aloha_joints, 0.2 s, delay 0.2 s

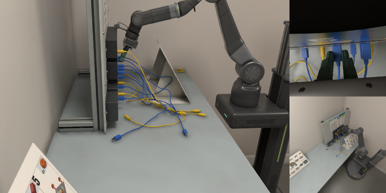R joints 8 38 66 4 53 -10, 695 -147 187, 39 0 -92, 0 -100 0, 15. Torso joints 437. Base. Camera 714 1318 613, -9 -91 -40, -100 9 2
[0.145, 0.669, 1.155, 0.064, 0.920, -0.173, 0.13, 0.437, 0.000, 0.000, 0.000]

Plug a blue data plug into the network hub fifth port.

[0.145, 0.668, 1.153, 0.065, 0.923, -0.173, 0.26, 0.437, 0.000, 0.000, 0.000]
